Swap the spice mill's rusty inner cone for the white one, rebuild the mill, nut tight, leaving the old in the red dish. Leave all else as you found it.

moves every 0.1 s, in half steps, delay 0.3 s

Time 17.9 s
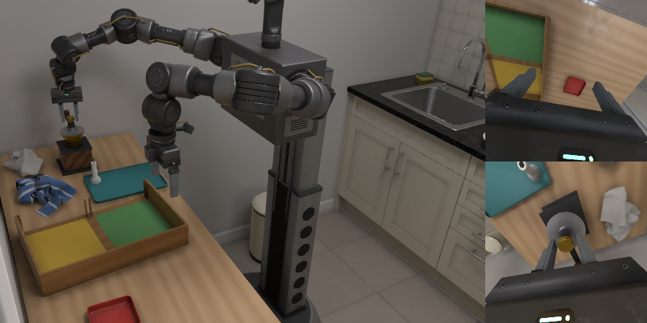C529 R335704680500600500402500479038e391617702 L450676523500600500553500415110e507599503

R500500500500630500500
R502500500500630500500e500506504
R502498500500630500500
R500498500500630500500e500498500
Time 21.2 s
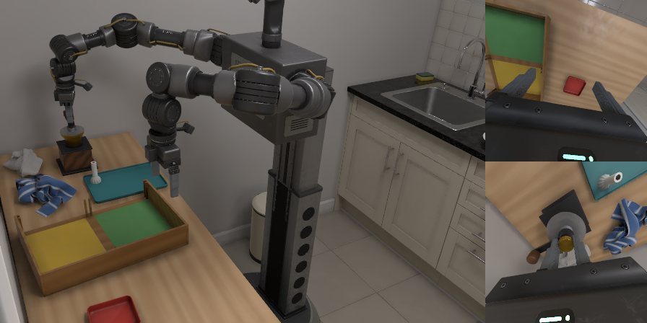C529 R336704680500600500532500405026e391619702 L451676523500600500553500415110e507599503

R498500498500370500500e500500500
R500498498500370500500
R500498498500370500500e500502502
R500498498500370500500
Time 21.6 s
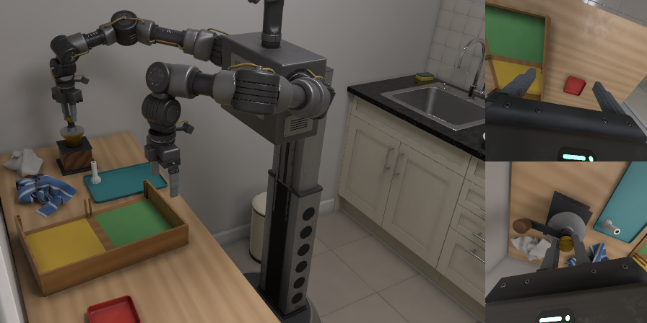C529 R336704680500600500594500466026e391617702 L450676523500600500553500415110e507599503

R500498498500370500500e500502500
R500498498500370500500
R500498498500370500500e500502502
R500498498500370500500e498506498
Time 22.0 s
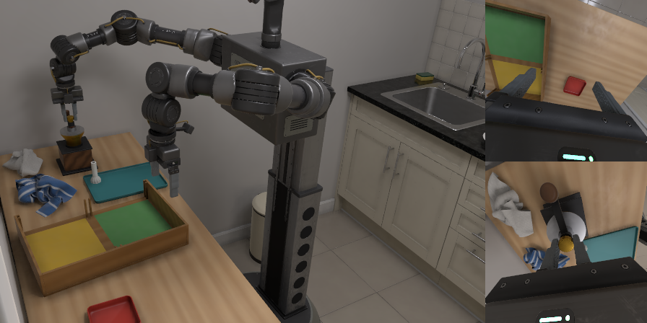C529 R336704680500600500585500552026e391617702 L450676523500600500553500415110e507599503

R500500498500370500500
R500498498500370500500e500498498
R500498498500370500500e500502500
R498498500500372500500
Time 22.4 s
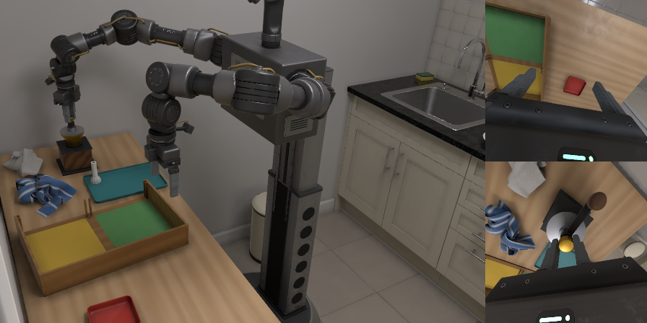C529 R335704680500600500513500599026e391617702 L450676523500600500553500415110e507599503

R498498500500370500500e500502500
R498498500500370500500
R498498500500370500500e500502500
R498498500500370500500
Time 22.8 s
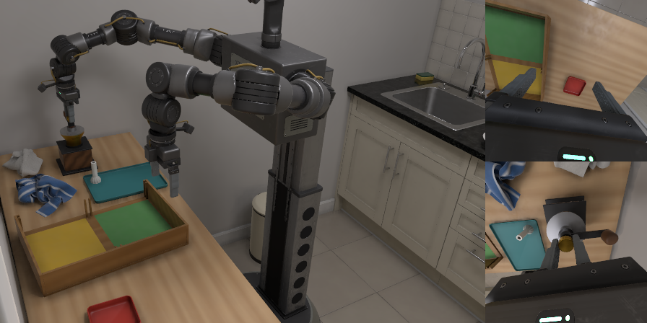C529 R336704680500600500431500573026e391616702 L450676523500600500553500415110e507599503

R498498500500398500500
R498498500500444500500
R498498500500482500500
hold
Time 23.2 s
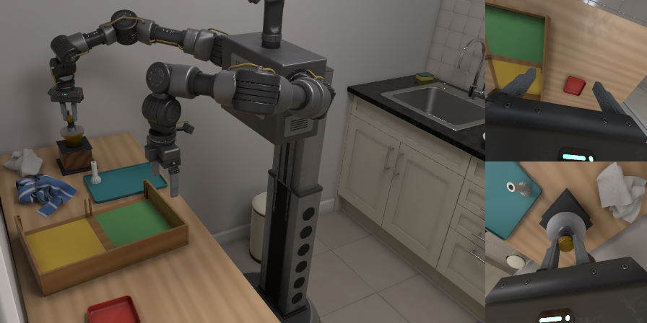C529 R336704680500600500400500492026e391616702 L450676523500600500553500415110e507599503

hold
R498498500500500500514
R498498500500500500512
hold
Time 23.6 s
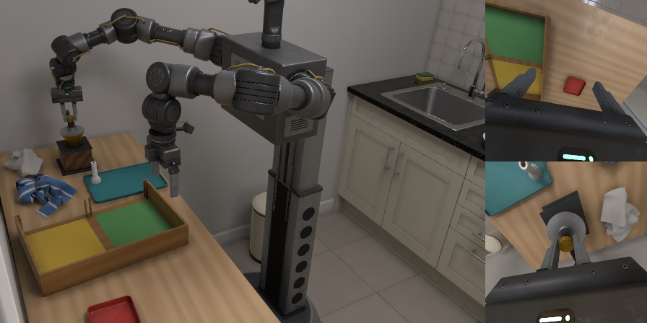C529 R336704680500600500406500467026e391615701 L450676523500600500553500415110e507599503

R500500500500502500500
R500500500500510500500
R502500500500550500500
R500500500500596500500
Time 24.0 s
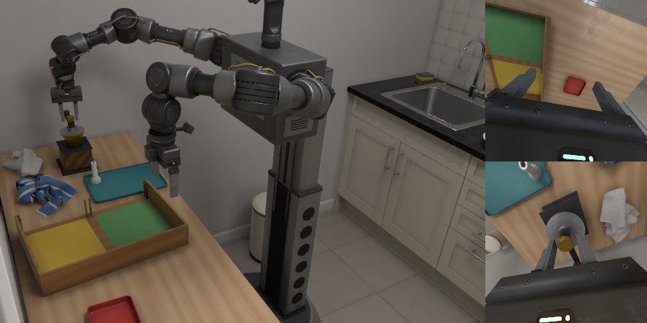C529 R335704680500600500406500467039e391615701 L450676523500600500553500415110e507599503

R500502500500624500500
R500502502500628500500
R502500502500630500500
R502498500500632500500e498514502
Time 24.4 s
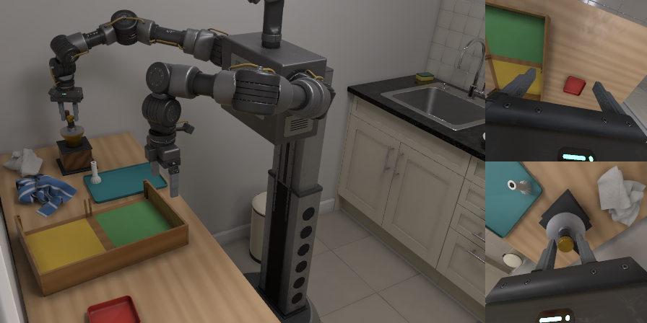C529 R335704679500600500400500509038e391617702 L450676523500600500553500415110e507599503

R502498500500632500500e500502502
R502498498500630500500
R502500500500628500500e500498498
R500500500500630500500
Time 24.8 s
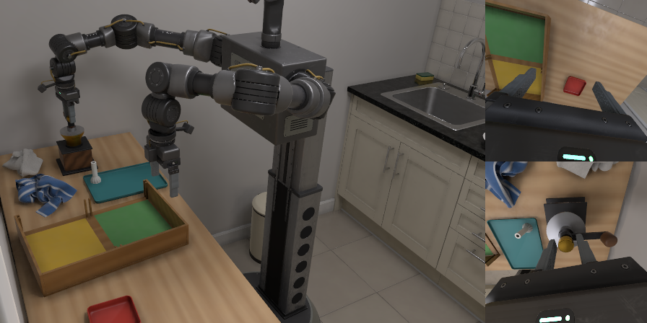C529 R335704680500600500455500589038e391621703 L450676523500600500553500415110e507599503

R500500500500630500500e500498498
R500500502500630500500e500498498
R500498500500628500500e500496498
R500498500500630500500e500500500
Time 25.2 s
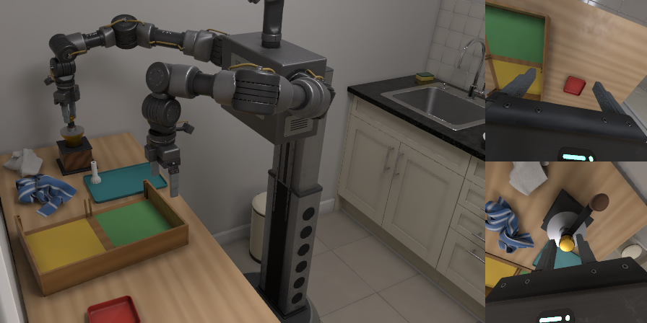C529 R335704679500600500531500595038e391621703 L450676523500600500553500415110e507599503

R500500498500628500500e500502500
R500500500500628500500e500500500
R500500500500630500500e500498500
R502500500500630500500
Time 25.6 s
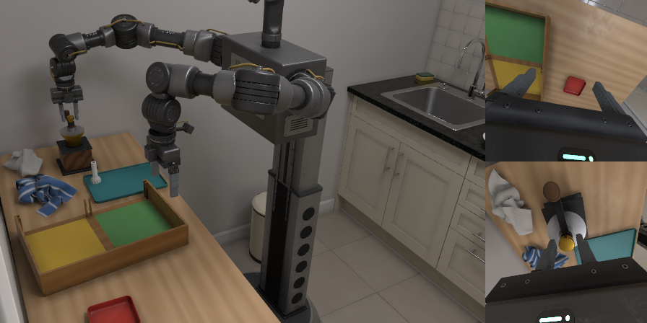C529 R335704680500600500593500536038e391621702 L450676523500600500553500415110e507599503

R502500500500630500500e500502500
R502500502498630500500e500498500
R502500500498630500500e500498500
R502500500500630500500e500500500
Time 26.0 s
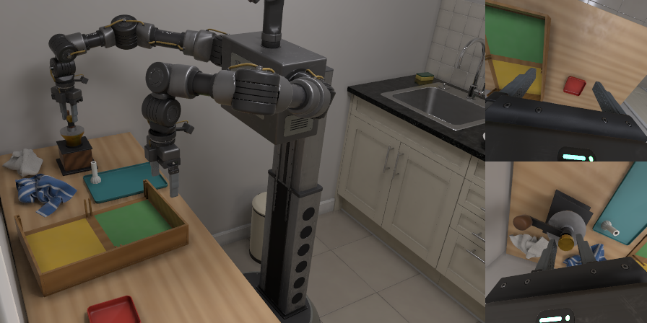C529 R335704679500600500587500450038e390621702 L450676523500600500553500415110e507599503

R502500500500630500500e500500498
R500498500500622500462
R500500500498580500500e500502500
R500500500498534500500
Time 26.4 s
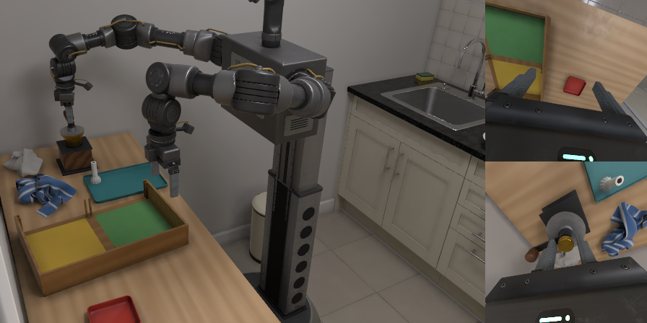C529 R336704680500600500516500401038e390621703 L450676523500600500553500415110e507599503

hold
R500498500500500500500
hold
R502498500500492500500
